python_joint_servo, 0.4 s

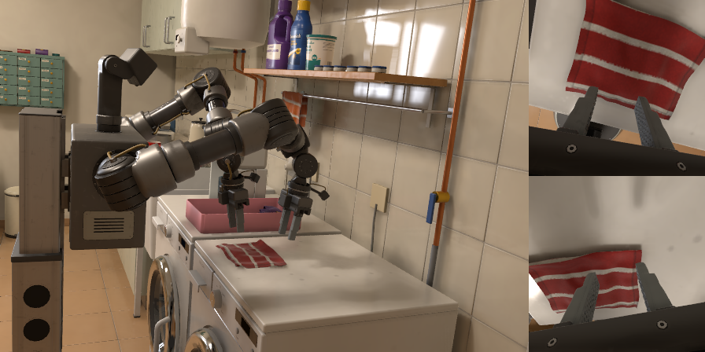R joints 116 2 -122 76 -71 41 -27, 557 -87 940, -17 0 -99, 13 -99 -2, 46. L joints 127 -4 -114 116 -55 15 35, 427 -1 939, 16 0 -99, 13 -99 2, 46. Torso joints 636. Base. Camera -46 -1429 1375, 35 92 -18, 94 -34 8
right.servo_j([2.021, 0.041, -2.123, 1.320, -1.234, 0.724, -0.476])
right.gripper.move(0.046)
left.servo_j([2.222, -0.065, -1.987, 2.016, -0.966, 0.261, 0.619])
left.gripper.move(0.046)
torso.move(0.636)
base.move(0.000, 0.000, 0.000)

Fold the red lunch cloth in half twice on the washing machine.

right.servo_j([2.017, 0.036, -2.114, 1.310, -1.243, 0.726, -0.389])
left.servo_j([2.232, -0.092, -1.978, 2.019, -0.965, 0.256, 0.563])
